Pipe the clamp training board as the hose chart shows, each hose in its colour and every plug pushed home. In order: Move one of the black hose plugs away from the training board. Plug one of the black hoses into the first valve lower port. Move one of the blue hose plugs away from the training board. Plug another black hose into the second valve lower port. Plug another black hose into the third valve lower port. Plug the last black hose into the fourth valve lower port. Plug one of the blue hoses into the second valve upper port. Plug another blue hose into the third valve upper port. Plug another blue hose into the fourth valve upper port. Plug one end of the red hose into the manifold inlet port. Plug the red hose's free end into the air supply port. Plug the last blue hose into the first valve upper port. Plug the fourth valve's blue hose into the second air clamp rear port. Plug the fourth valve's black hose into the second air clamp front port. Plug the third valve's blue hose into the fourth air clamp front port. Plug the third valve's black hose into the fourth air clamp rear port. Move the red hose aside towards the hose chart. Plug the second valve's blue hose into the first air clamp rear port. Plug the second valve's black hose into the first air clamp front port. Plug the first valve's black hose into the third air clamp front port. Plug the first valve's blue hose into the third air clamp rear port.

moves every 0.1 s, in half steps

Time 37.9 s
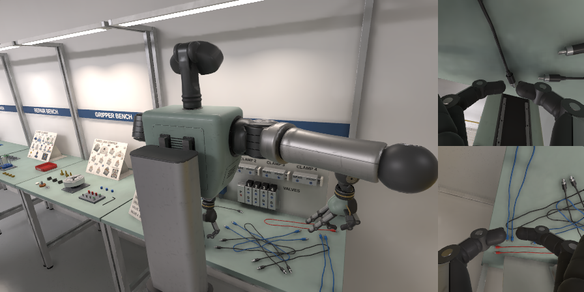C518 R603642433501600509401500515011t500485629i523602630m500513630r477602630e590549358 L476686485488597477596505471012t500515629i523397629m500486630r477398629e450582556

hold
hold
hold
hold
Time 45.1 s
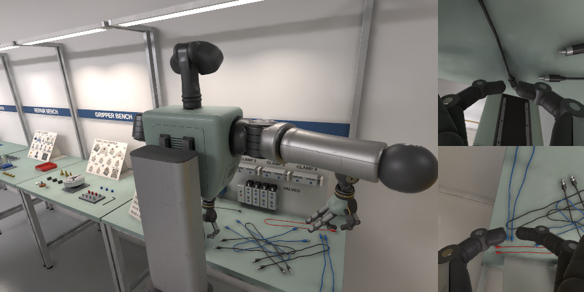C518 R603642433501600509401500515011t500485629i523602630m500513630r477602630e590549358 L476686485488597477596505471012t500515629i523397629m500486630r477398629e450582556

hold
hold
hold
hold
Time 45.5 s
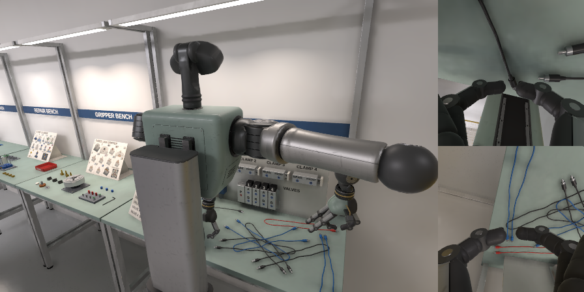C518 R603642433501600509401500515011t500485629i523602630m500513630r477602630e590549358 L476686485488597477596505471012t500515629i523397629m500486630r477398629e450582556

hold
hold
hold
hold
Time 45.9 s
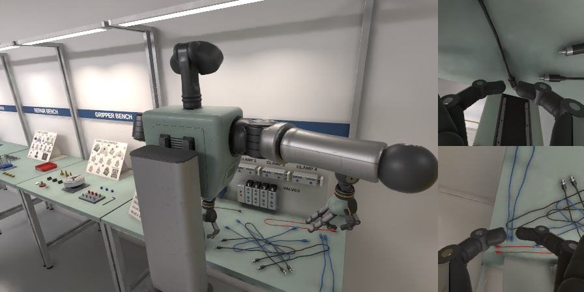C518 R603642433501600509401500515011t500485629i523602630m500513630r477602630e590549358 L476686485488597477596505471012t500515629i523397629m500486630r477398629e450582556

hold
hold
hold
hold
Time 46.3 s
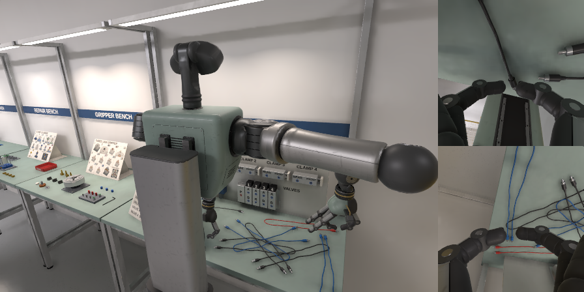C518 R603642433501600509401500515011t500485629i523602630m500513630r477602630e590549358 L476686485488597477596505471012t500515629i523397629m500486630r477398629e450582556

hold
hold
hold
hold
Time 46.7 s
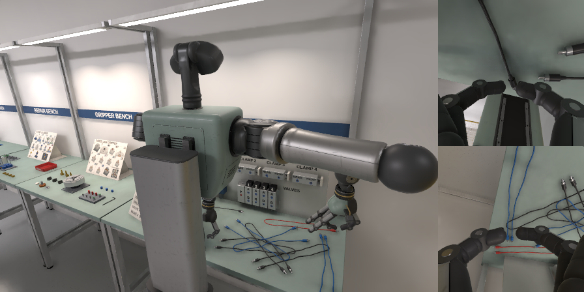C518 R603642433501600509401500515011t500485629i523602630m500513630r477602630e590549358 L476686485488597477596505471012t500515629i523397629m500486630r477398629e450582556

hold
hold
hold
hold
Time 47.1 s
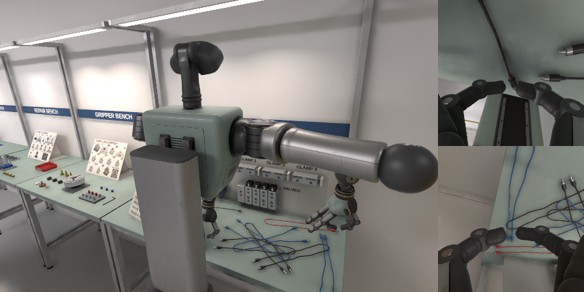C518 R603642433501600509401500515011t500485629i523602630m500513630r477602630e590549358 L476686485488597477596505471012t500515629i523397629m500486630r477398629e450582556

hold
hold
hold
hold
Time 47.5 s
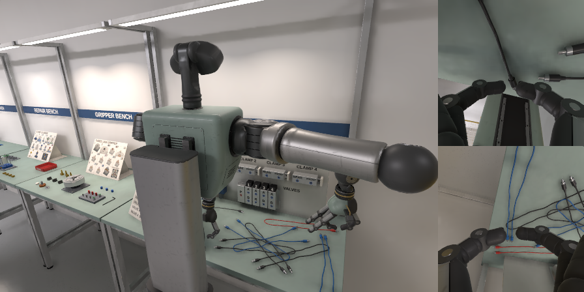C518 R603642433501600509401500515011t500485629i523602630m500513630r477602630e590549358 L476686485488597477596505471012t500515629i523397629m500486630r477398629e450582556

hold
hold
hold
hold
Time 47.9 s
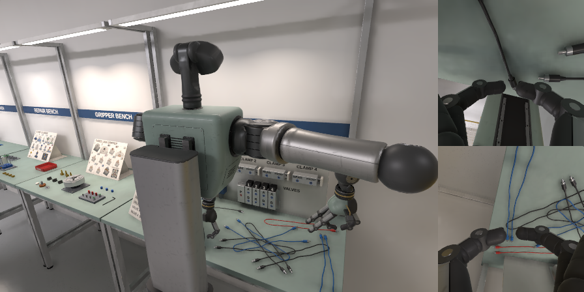C518 R603642433501600509401500515011t500485629i523602630m500513630r477602630e590549358 L476686485488597477596505471012t500515629i523397629m500486630r477398629e450582556

hold
hold
hold
hold
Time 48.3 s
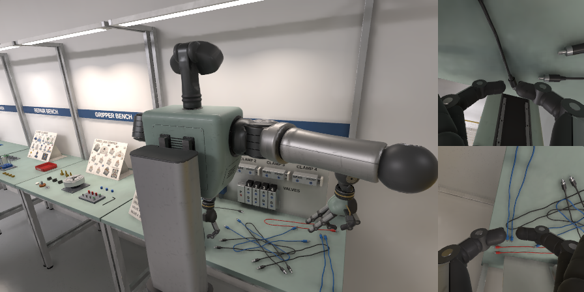C518 R603642433501600509401500515011t500485629i523602630m500513630r477602630e590549358 L476686485488597477596505471012t500515629i523397629m500486630r477398629e450582556

hold
hold
hold
hold
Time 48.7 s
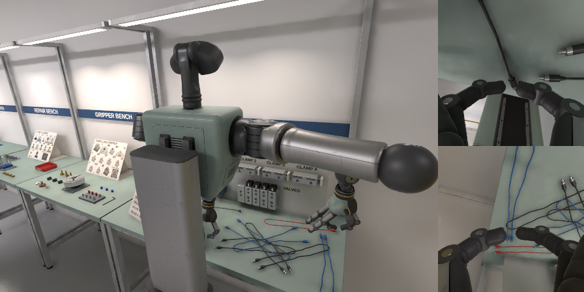C518 R603642433501600509401500515011t500485629i523602630m500513630r477602630e590549358 L476686485488597477596505471012t500515629i523397629m500486630r477398629e450582556

hold
hold
hold
hold
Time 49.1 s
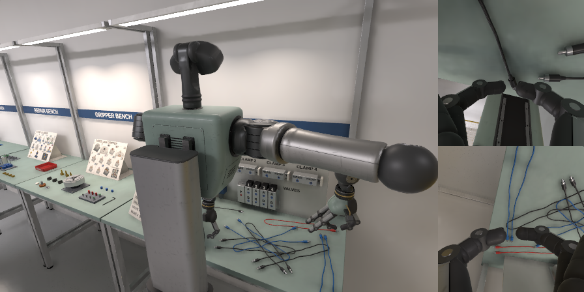C518 R603642433501600509401500515011t500485629i523602630m500513630r477602630e590549358 L476686485488597477596505471012t500515629i523397629m500486630r477398629e450582556

hold
hold
hold
hold
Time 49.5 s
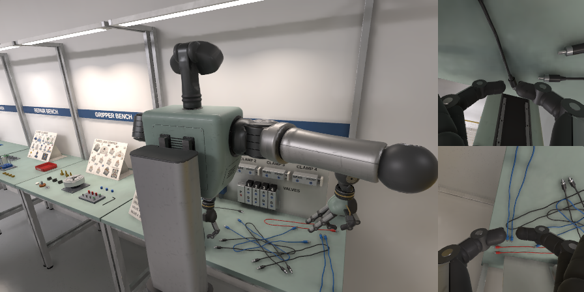C518 R603642433501600509401500515011t500485629i523602630m500513630r477602630e590549358 L476686485488597477596505471012t500515629i523397629m500486630r477398629e450582556

hold
hold
hold
hold
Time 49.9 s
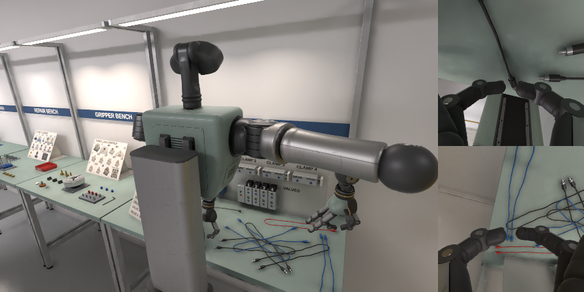C518 R603642433501600509401500515011t500485629i523602630m500513630r477602630e590549358 L476686485488597477596505471012t500515629i523397629m500486630r477398629e450582556

hold
hold
hold
hold
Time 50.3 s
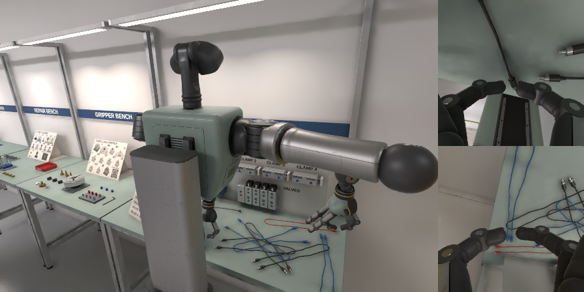C518 R603642433501600509401500515011t500485629i523602630m500513630r477602630e590549358 L476686485488597477596505471012t500515629i523397629m500486630r477398629e450582556

hold
hold
hold
hold
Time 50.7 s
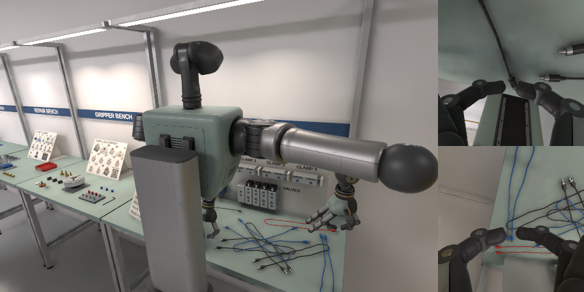C518 R603642433501600509401500515011t500485629i523602630m500513630r477602630e590549358 L476686485488597477596505471012t500515629i523397629m500486630r477398629e450582556

hold
hold
hold
hold
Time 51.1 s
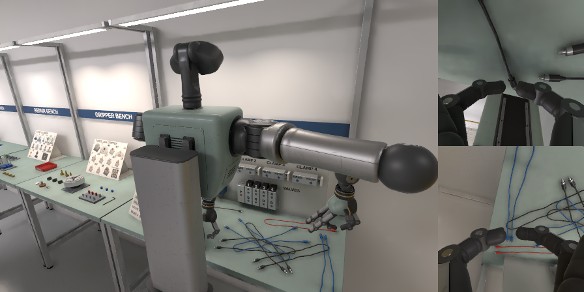C518 R603642433501600509401500515011t500485629i523602630m500513630r477602630e590549358 L476686485488597477596505471012t500515629i523397629m500486630r477398629e450582556

hold
hold
hold
hold
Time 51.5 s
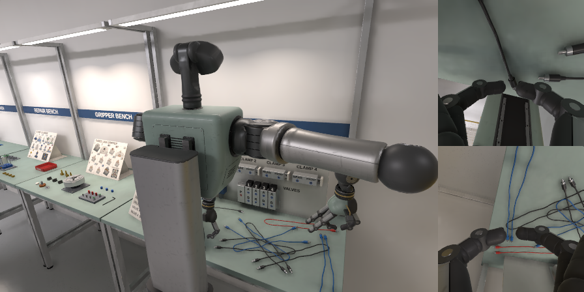C518 R603642433501600509401500515011t500485629i523602630m500513630r477602630e590549358 L476686485488597477596505471012t500515629i523397629m500486630r477398629e450582556

hold
hold
hold
hold
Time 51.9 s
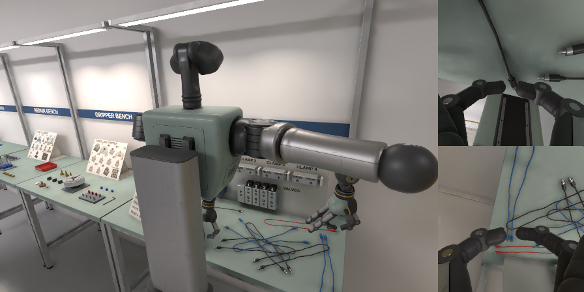C518 R603642433501600509401500515011t500485629i523602630m500513630r477602630e590549358 L476686485488597477596505471012t500515629i523397629m500486630r477398629e450582556

hold
hold
hold
hold
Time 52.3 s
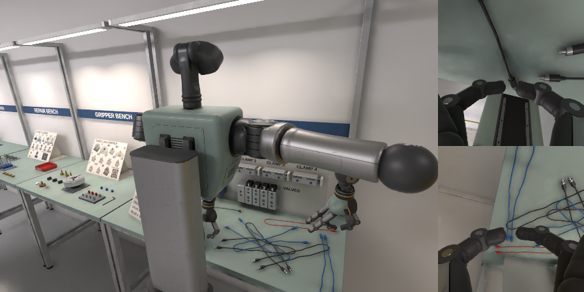C518 R603642433501600509401500515011t500485629i523602630m500513630r477602630e590549358 L476686485488597477596505471012t500515629i523397629m500486630r477398629e450582556

hold
hold
hold
hold
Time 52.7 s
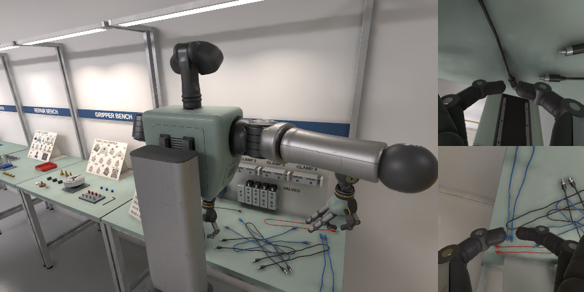C518 R603642433501600509401500515011t500485629i523602630m500513630r477602630e590549358 L476686485488597477596505471012t500515629i523397629m500486630r477398629e450582556

L497486499
L498472501
L498456501
L503446501498498501500
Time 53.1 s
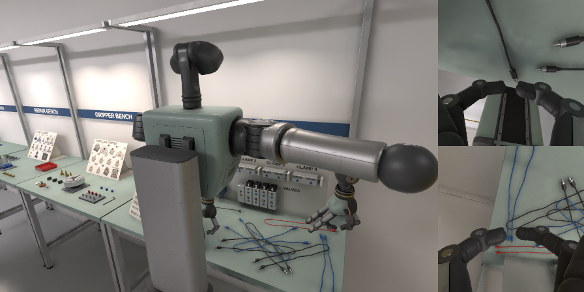C518 R603642433501600509401500515011t500485629i523602630m500513630r477602630e590549358 L476681485488597477596505471012t500515629i523397629m500486630r477398629e450579558

L519442510498488501500
L534450520497478499500
L545478528496470500500
L549504532496466500500
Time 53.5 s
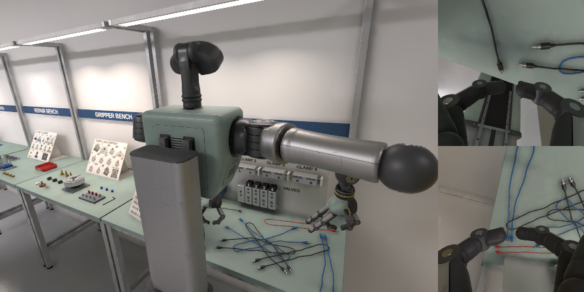C518 R603642433501600509401500515011t500485629i523602630m500513630r477602630e590549358 L485671490492596473599505489012t500515629i523397629m500486630r477398629e448572560

L547514536496466497500
L542516539496466497500e477502503
L533514539499466498500
L526510540499464498500
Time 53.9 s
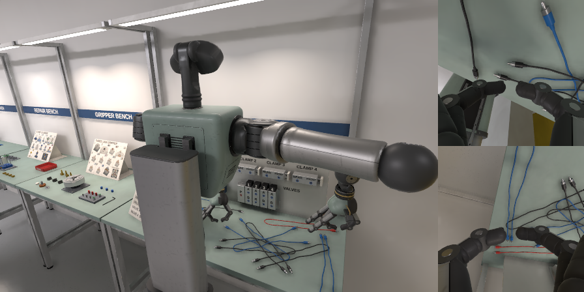C518 R603642433501600509401500515011t500485629i523602630m500513630r477602630e590549358 L494674499501595470599504515012t500515629i523397629m500486630r477398629e443573561

L523504542501464497500
L516502546501464497500
L513498545501464497500
L510498544500464500500
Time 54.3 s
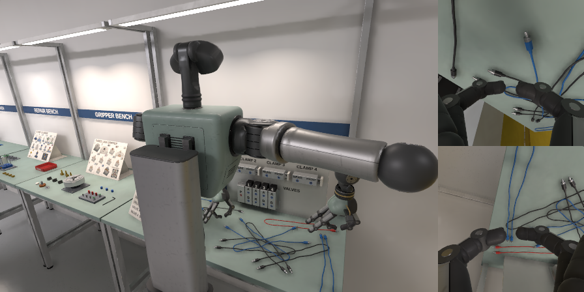C518 R603642433501600509401500515011t500485629i523602630m500513630r477602630e590549358 L499675509510595471591503542012t500515629i523397629m500486630r477398629e435573562

L511496542500466500500
L511494537499466498500
L510494535499464498500
L510494535498464501500
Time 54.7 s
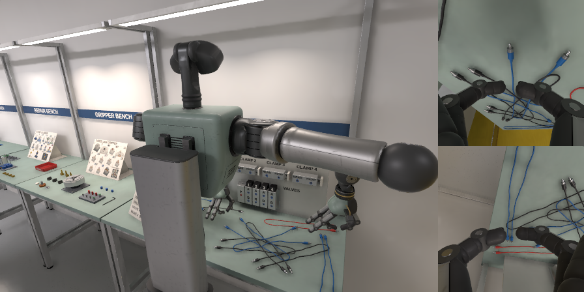C518 R603642433501600509401500515011t500485629i523602630m500513630r477602630e590549358 L502674518518595474576503565012t500515629i523397629m500486630r477398629e428573562

L510494531498466501500
L512492530497466499500
L513492527496464497500e487496500
L513492527496464497500e485496501
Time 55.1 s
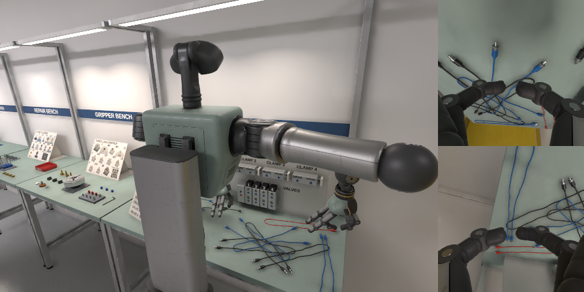C518 R603642433501600509401500515011t500485629i523602630m500513630r477602630e590549358 L505672523524594477559505581012t500515629i523397629m500486630r477398629e424573562

L513490527496466497500e486502499
L513492525496466497500
L513492525496464497500
L513494525496464497500
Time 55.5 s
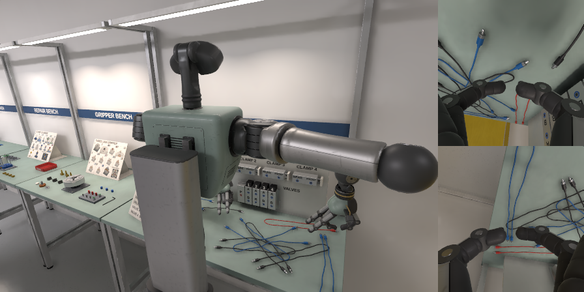C518 R603642433501600509401500515011t500485629i523602630m500513630r477602630e590549358 L509670530532593482532508594012t500515629i523397629m500486630r477398629e421574562

L516494525496464497500
L516498525496466497500
L516502530495466496500
L517510536495466496500
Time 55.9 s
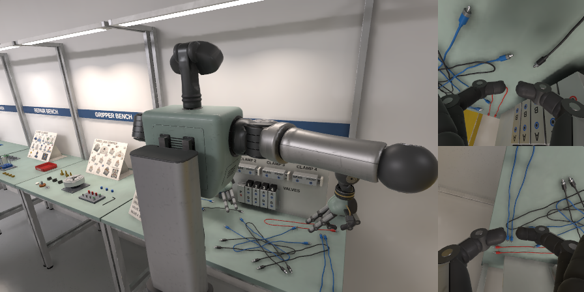C518 R603642433501600509401500515011t500485629i523602630m500513630r477602630e590549358 L514671537538592488506511599012t500515629i523397629m500486630r477398629e419576561

L522526540498468496500
L527540545498472496500
L523552542499484498500
L516552534
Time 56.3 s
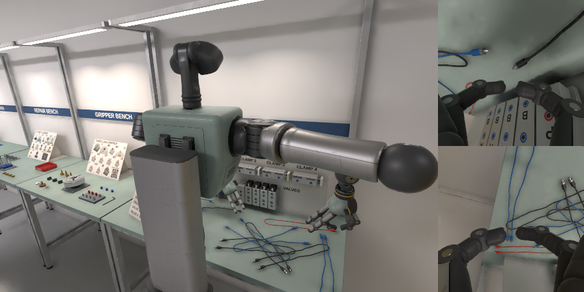C518 R603642433501600509401500515011t500485629i523602630m500513630r477602630e590549358 L519679546541591492490513599012t500515629i523397629m500486630r477398629e422582559

L512544526502500499500
L507530517e519510497
L500516509
hold
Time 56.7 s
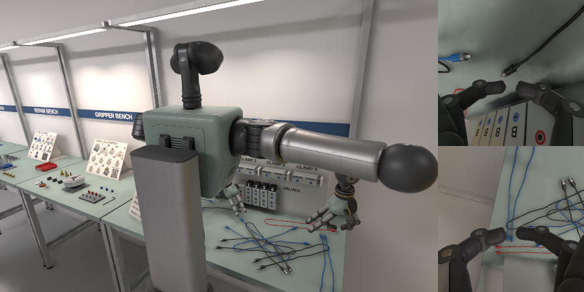C518 R603642433501600509401500515011t500485629i523602630m500513630r477602630e590549358 L521686550541591493490512599012t500515629i523397629m500486630r477398629e425585558

hold
hold
hold
hold
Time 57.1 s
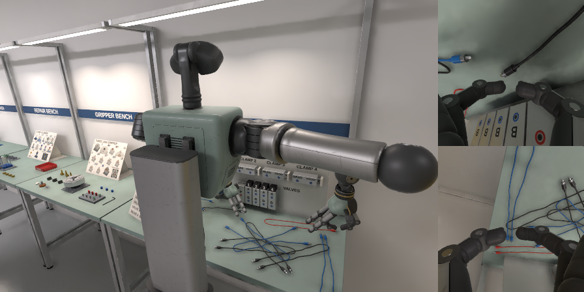C518 R603642433501600509401500515011t500485629i523602630m500513630r477602630e590549358 L521686550541591493490512599012t500515629i523397629m500486630r477398629e425585558

hold
hold
hold
hold
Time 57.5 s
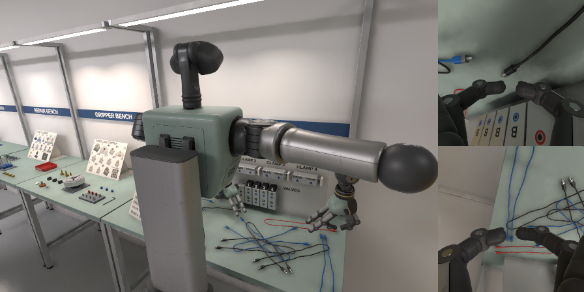C518 R603642433501600509401500515011t500485629i523602630m500513630r477602630e590549358 L521686550541591493490512599012t500515629i523397629m500486630r477398629e425585558

hold
hold
hold
hold
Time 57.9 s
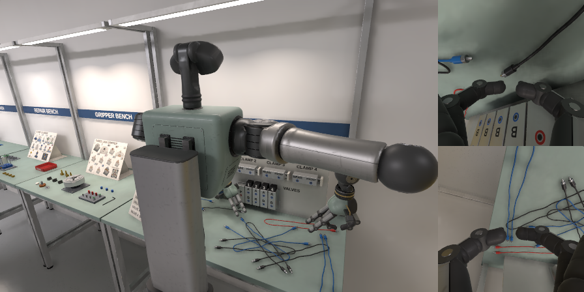C518 R603642433501600509401500515011t500485629i523602630m500513630r477602630e590549358 L521686550541591493490512599012t500515629i523397629m500486630r477398629e425585558

hold
hold
hold
hold
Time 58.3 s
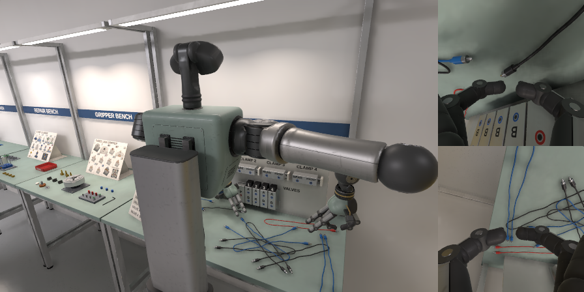C518 R603642433501600509401500515011t500485629i523602630m500513630r477602630e590549358 L521686550541591493490512599012t500515629i523397629m500486630r477398629e425585558

hold
hold
hold
hold
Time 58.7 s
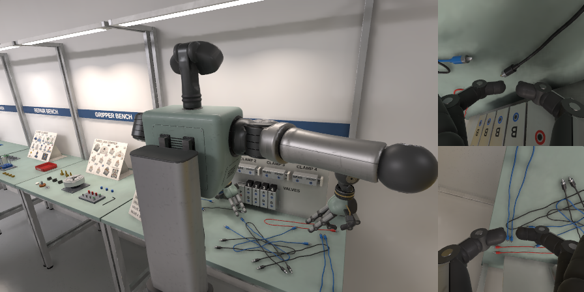C518 R603642433501600509401500515011t500485629i523602630m500513630r477602630e590549358 L521686550541591493490512599012t500515629i523397629m500486630r477398629e425585558

hold
hold
hold
hold
